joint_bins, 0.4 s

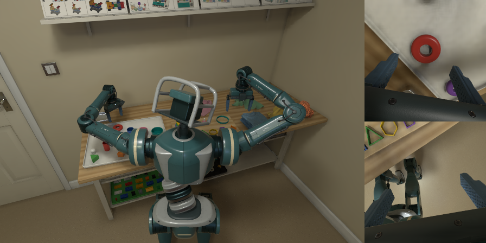R joints 0 122 39 113 -43 106 -138, 285 -303 289, 0 0 -100, 0 -100 0, 110. L joints 111 67 -102 78 -83 98 -115, 478 470 106, 0 0 -100, -81 58 0, 86. Torso joints 248. Base. Camera -686 -4 909, 81 1 -59, 1 -100 -1

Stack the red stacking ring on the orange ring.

128 127 127 130 127 127 129 255 121 131 122 131 127 116 127 199 130 128 128 128
